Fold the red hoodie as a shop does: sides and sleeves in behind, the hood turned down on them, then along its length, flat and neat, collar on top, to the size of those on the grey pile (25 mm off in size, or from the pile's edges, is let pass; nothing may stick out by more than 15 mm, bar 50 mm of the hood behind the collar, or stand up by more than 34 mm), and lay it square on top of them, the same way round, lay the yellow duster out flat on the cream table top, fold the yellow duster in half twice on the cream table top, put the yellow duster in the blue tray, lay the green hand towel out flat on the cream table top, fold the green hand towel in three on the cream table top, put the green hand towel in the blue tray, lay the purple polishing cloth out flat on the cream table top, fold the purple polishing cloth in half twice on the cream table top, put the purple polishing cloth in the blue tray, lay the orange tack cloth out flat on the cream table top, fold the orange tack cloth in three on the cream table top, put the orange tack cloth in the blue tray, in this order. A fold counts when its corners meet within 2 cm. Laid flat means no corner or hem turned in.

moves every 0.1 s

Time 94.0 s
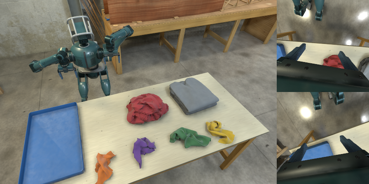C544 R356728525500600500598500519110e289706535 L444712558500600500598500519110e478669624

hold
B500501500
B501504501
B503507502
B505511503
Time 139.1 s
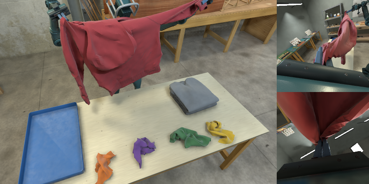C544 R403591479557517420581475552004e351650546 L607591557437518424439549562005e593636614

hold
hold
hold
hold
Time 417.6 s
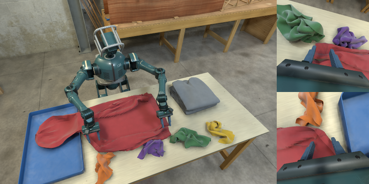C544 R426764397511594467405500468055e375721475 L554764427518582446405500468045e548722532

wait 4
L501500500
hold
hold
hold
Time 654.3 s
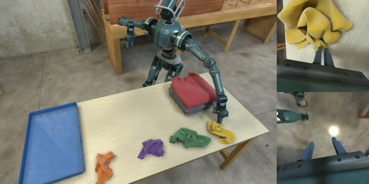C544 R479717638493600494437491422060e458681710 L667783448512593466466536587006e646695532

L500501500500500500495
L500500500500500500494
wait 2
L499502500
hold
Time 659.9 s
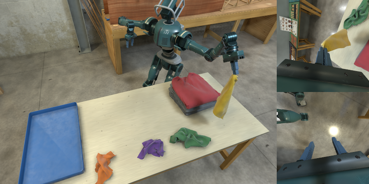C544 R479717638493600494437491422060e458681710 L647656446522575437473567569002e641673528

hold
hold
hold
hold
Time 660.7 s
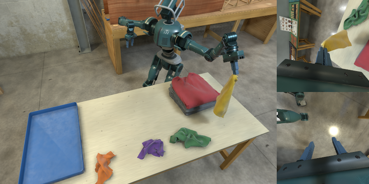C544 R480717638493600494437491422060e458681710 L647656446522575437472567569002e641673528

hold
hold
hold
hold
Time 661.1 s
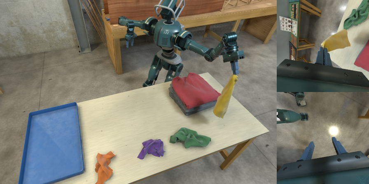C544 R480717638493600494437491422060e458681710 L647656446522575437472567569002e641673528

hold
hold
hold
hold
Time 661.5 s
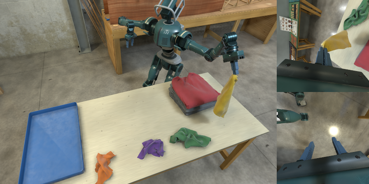C544 R480717638493600494437491422060e458681710 L647656446522575437472567569002e641673528

hold
hold
hold
hold
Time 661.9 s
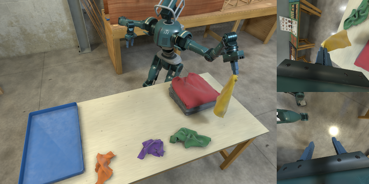C544 R480717638493600494437491422060e458681710 L647656446522575437472567569002e641673528

hold
hold
hold
hold
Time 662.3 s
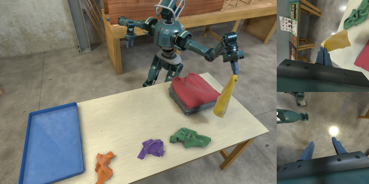C544 R480717638493600494437491422060e458681710 L647656446522575437473567569002e641673528

hold
hold
hold
B502499500
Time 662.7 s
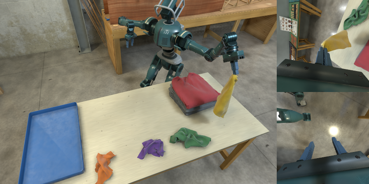C544 R480717638493600494437491422060e458681710 L647656446522575437473567569002e641673528

B508497500
B516493500
B524490500
B532487500
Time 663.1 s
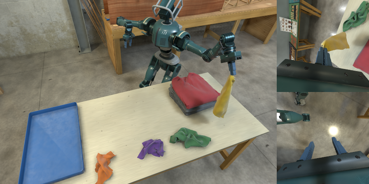C544 R473717636493600494437491422060e451681707 L641656444521575437472567569002e634673526

B539484500
B546480500
B551478499
B555477499
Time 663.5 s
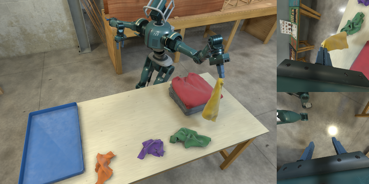C544 R453717629493600494437491423060e431681701 L620656438521575437473567569002e614673519

B559476500
B561475500
B563474500
B563473500
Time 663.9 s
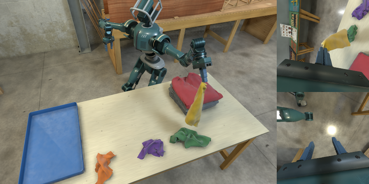C544 R425717620493600494437491423060e403681692 L592656428521575437473567569002e586673510

B562474500
B559475499
B556477499
B551479500
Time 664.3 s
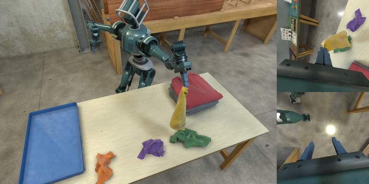C544 R397717611493600494437491423060e376681683 L564656419521575437473567569002e558673501

B546481500
B540483500
B533486500
B526489500
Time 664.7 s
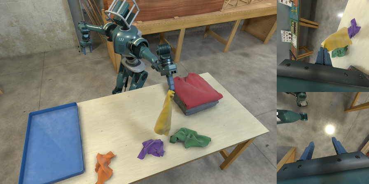C544 R378717605493600494437491423060e357681676 L545656412522575437473567569002e540673494

B518492500
B510496500
L501500500499500500500
hold
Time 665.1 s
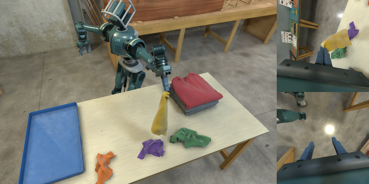C544 R373717603493600494437491423060e351681675 L540656411522574437473567569002e534674493

hold
hold
hold
hold
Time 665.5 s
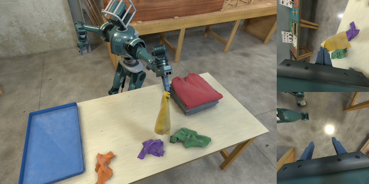C544 R373717603493600494437491423060e352681675 L540656411522574436473567569002e535674493

hold
hold
hold
hold
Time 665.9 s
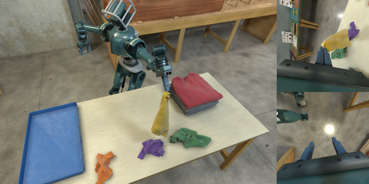C544 R373717603493600494437491423060e352681675 L540656411522574436473567569002e535674493

hold
hold
hold
hold
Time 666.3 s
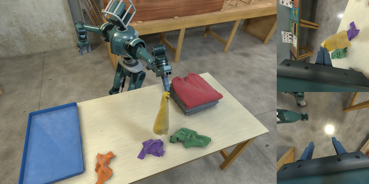C544 R373717603493600494437491423060e352681675 L540656411522574436473567569002e535674493

L494506518502500501500
L488511534505500501500
L490510531505500501500
L493508521504501501500
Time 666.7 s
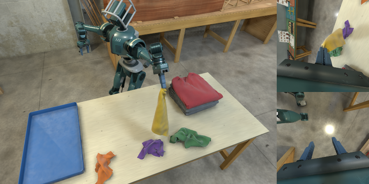C544 R373717603493600494437491423060e352681675 L537659421521577440472564572002e542677496

L494507516503501501500
L495506515503500501500
L496504514
L497503509501500501500
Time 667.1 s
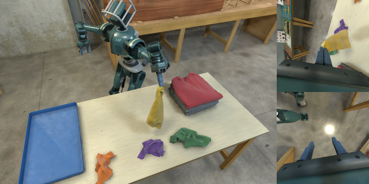C544 R373717603493600494437491423060e352681675 L534661427520579442472561574002e546678499

hold
hold
hold
hold
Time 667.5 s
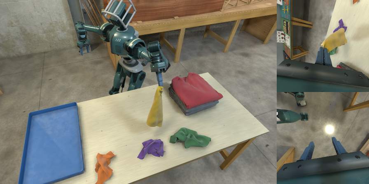C544 R373717603493600494437491423060e352681675 L534662428519580443471560575002e546678500

hold
L500500500
hold
hold
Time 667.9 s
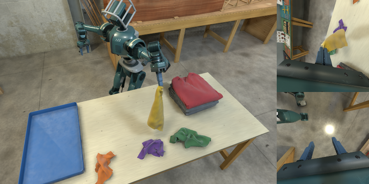C544 R373717603493600494437491423060e352681675 L534662428519580443471560575002e547678500

hold
hold
hold
hold
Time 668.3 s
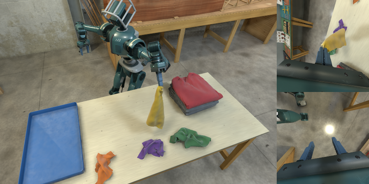C544 R373717603493600494437491423060e352681675 L534662428519580443472560575002e547678500

hold
hold
hold
hold
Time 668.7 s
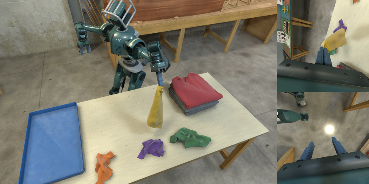C544 R373717603493600494437491423060e352681675 L534662428519580443471560575002e547678500

hold
hold
hold
hold
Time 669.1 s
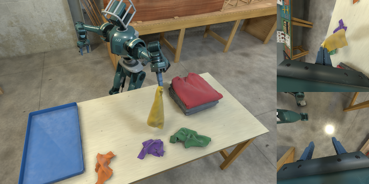C544 R373717603493600494437491423060e352681675 L534662428519580443471560575002e547678500

hold
hold
hold
hold
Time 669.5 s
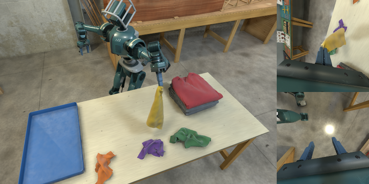C544 R373717603493600494437491423060e352681675 L534662428519580443471560575002e547678500

hold
hold
hold
hold
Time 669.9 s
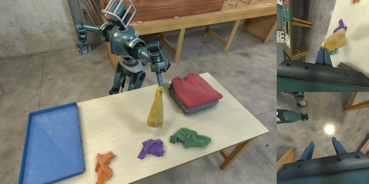C544 R373717603493600494437491423060e352681675 L534662428519580443471560575002e547678500

hold
hold
hold
hold
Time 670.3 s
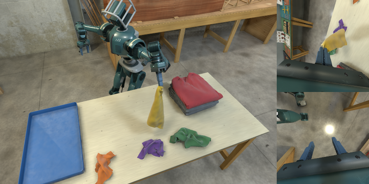C544 R373717603493600494437491423060e352681675 L534662428519580443471560575002e547678500

hold
hold
hold
hold
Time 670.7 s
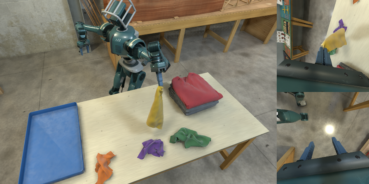C544 R373717603493600494437491423060e352681675 L534662428519580443471560575002e547678500

hold
hold
L495514509
L491528519501501499500
L491533524
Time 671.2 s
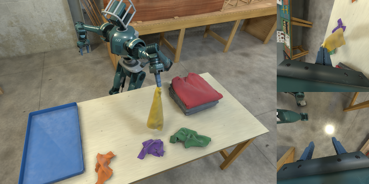C544 R373717603493600494437491423060e352681675 L532668432520580443473560575002e553678506

L490533524502501500500
L490533523
L490531523502501500500
Re499500500 L489520528503501501500e505520505
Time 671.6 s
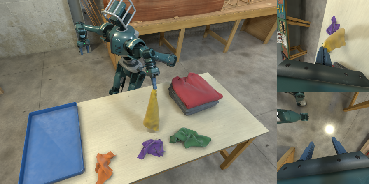C544 R373717603493600494437491423060e352681675 L527682442520581444474559576002e563677517

L488508534504500502500e501517501
Re501498501 L487502536505500502500e505500507
L489503537505500501500e507491513
L489503537505500501500e508489513
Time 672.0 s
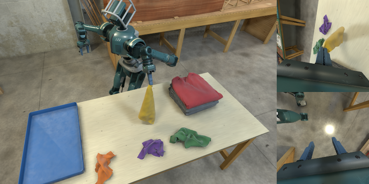C544 R373717603493600494437491423060e352680675 L522685458518584449473554580002e565680520

L489504534505500501500e507489512
L494502520
L498500506
hold
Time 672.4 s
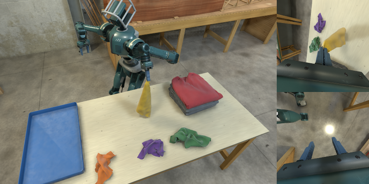C544 R373717603493600494437491423060e352681675 L519686467517586453472550582002e567677524

hold
hold
hold
L500500500
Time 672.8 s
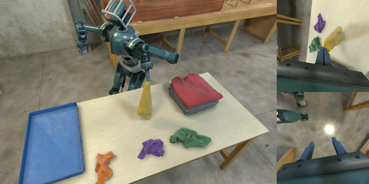C544 R373717603493600494437491423060e352680675 L519686467517586453472550582002e567677523

hold
hold
L499500500
B500500501
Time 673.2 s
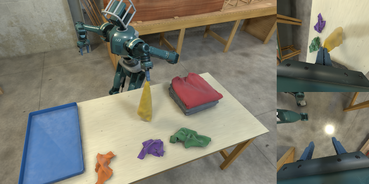C544 R373717603493600494437491423060e352680675 L519686467517586453472550582002e567677523

L498500499 B500500502
L497500499500501500500 B500500503
L497500498 B500499504
L496500498500501500500 B501499505
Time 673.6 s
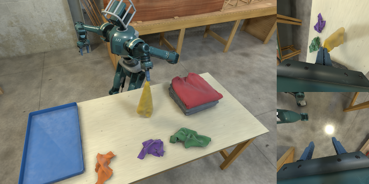C544 R373717602493600494438491422060e351680674 L519686467517586453472550582002e567677523

L495499498500501500500 B501499505
L495500498500502500500 B501499506
L495500498 B501499507
L494500498500501501500 B501499508
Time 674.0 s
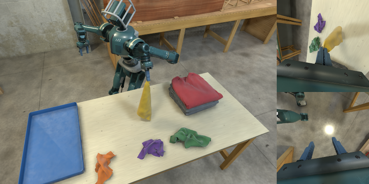C544 R373717600493600494439491421060e349680671 L519686467517586453472550582002e567677523

L493500497500502500500 B501499508
L492500496500502500500 B501498509
L492500496500502500500 B501498510
L491500497500502500500 B501498511
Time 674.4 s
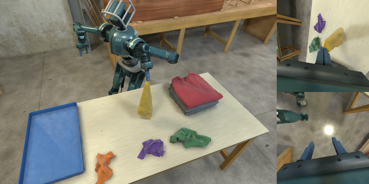C544 R372717598494600494442491419060e347680668 L519686467517586453472550582002e567677524

L491500496500502500500 B501499511
L490500495500503500500 B501498512
L489500495500503500500 B502498513
L489500496500502500500 B502498513
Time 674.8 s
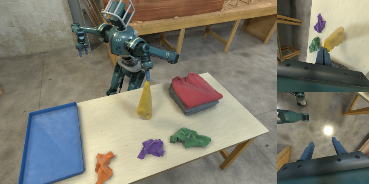C544 R372717595494600494444491417060e344680664 L519686467517587453473550582002e567677524

L488500495500503500500 B502498514
L488500495500503500500 B502498515
L487500495500503500500 B502498516
L487500494500503500500 B502497516
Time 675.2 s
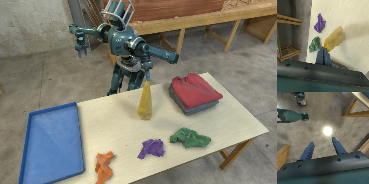C544 R372717590494600493449491415060e340680658 L519686467517587453472550582002e567677523

L487500494500504500500 B502497516
L486500495500504500500 B502497517
L485500494500503500500 B502497518
L485500493500503500500 B502497518
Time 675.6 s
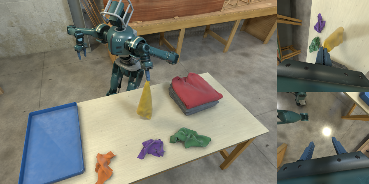C544 R371717585494600493453491412060e336680651 L519686467517587453472550582002e566678523

L484500493500504500500 B502497518
L484500494500504500500 B502497519
L484500494500504500500 B503497520
L483500493500504501500 B503497521
